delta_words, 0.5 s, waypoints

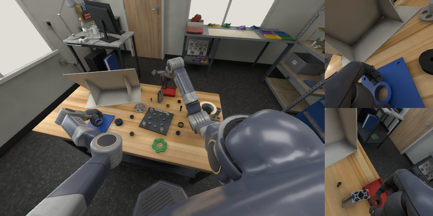R 13 489 611, 1 100 -1, -33 1 94, 13, tips 15 26 124, 15 64 126, 7 45 63, -10 43 56, -22 41 51. L -419 616 405, 0 100 0, 3 0 -100, 45, tips 16 -15 124, 24 -74 125, 6 -75 125, -10 -43 56, -22 -42 51. Base. Head -30 50. Camera 1438, 0 76 64, 100 0 0

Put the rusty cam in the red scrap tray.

R right 28 down 40 away 98 cw 5 close 13t501516496i503482494m500500500r500500500l500500500 L right 0 tipaway 0 close 15t503473494i498514497m500512497r500500500l501501501 B500500500
